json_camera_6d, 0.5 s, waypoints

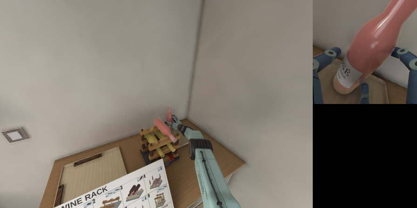R 142 174 1123, -44 -18 88, 89 -20 40, 105, tips 0 -60 147, 52 30 147, -52 30 147. Base. Camera 743, 0 -90 -44
{"arm": {"position": [0.142, 0.174, 1.123], "rotation": [-0.106, -0.962, -0.251, 0.892, -0.203, 0.404], "gripper": 0.105, "thumb": [0.000, -0.060, 0.147], "index": [0.052, 0.030, 0.147], "middle": [-0.052, 0.030, 0.147]}, "base": [0.000, 0.000, 0.000]}

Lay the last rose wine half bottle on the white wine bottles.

{"arm": {"position": [0.142, 0.174, 1.123], "rotation": [-0.105, -0.962, -0.252, 0.892, -0.203, 0.404], "gripper": 0.064, "thumb": [0.000, -0.039, 0.152], "index": [0.037, 0.021, 0.151], "middle": [-0.037, 0.021, 0.151]}, "base": [0.000, 0.000, 0.000]}
